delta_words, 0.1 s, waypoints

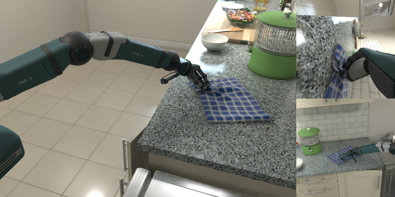R 242 585 990, 64 75 -15, 34 -10 94, 0, tips 14 36 125, 21 51 124, 4 50 127. Camera 1523, 0 55 84, 100 -1 0

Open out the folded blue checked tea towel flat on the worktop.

R up 14 near 5 tipaway 1 tipright 1t507541477i498477487m502482490
